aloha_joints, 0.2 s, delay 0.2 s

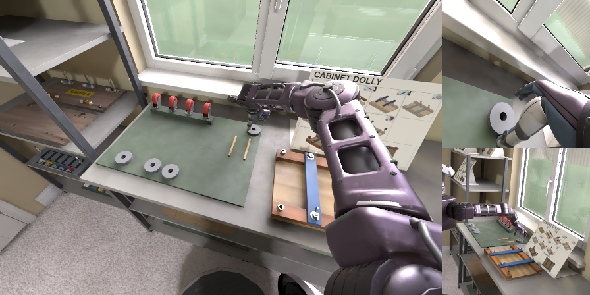R joints 92 32 -123 60 68 -64 98, 640 -306 64, -1 1 -100, 56 -83 -1, 76, tips 12 -5 104, 20 84 105, 6 84 106, -8 33 55, -18 32 50. Torso joints 581. Base. Head -15 49. Camera 127 -22 559, 63 -17 -75, -26 -97 0
[1.613, 0.553, -2.139, 1.054, 1.184, -1.118, 1.715, 0.94, 0.012, -0.005, 0.104, 0.020, 0.084, 0.105, 0.006, 0.084, 0.106, -0.008, 0.033, 0.055, -0.018, 0.032, 0.050, 0.581, 0.000, 0.000, 0.000, -0.261, 0.854]

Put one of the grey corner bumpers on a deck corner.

[1.510, 0.490, -2.124, 0.921, 1.174, -1.099, 1.765, 0.94, 0.012, -0.005, 0.105, 0.020, 0.084, 0.105, 0.006, 0.084, 0.106, -0.008, 0.034, 0.055, -0.018, 0.032, 0.050, 0.581, 0.000, 0.000, 0.000, -0.259, 0.854]
